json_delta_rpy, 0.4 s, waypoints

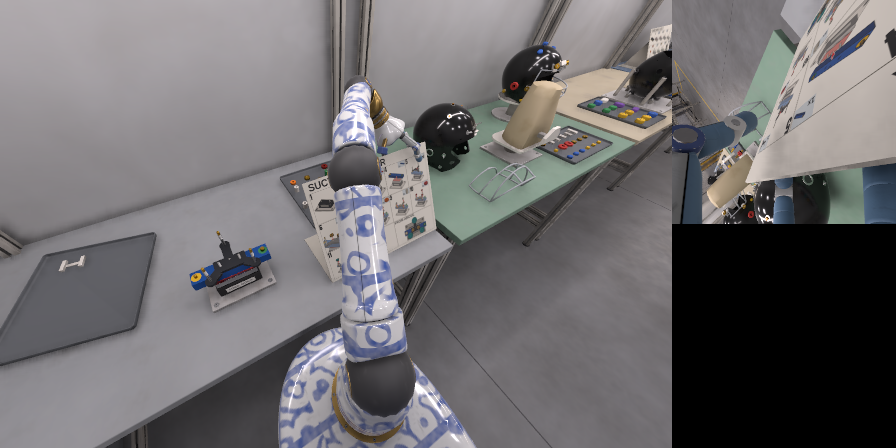R 480 -424 233, -40 -55 -73, 87 1 -49, 55, tips 0 -35 147, 31 18 147, -31 18 146. Base. Head -30 47. Camera 9 111 657, 59 -34 -73, -50 -87 0

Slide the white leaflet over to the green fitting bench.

{"arm": {"position": {"x": -0.6, "y": -2.1, "z": -1.4}, "rotation": {"roll": -0.2, "pitch": -0.1, "yaw": 0.2}, "grip": 0.38, "thumb": {"thumb_x": 0.0, "thumb_y": 1.5, "thumb_z": 0.0}, "index": {"index_x": -1.0, "index_y": -0.5, "index_z": 0.0}, "middle": {"middle_x": 0.9, "middle_y": -0.5, "middle_z": 0.0}}, "base": {"forward": 0.1, "left": -0.2, "turn_left": 0.0}}
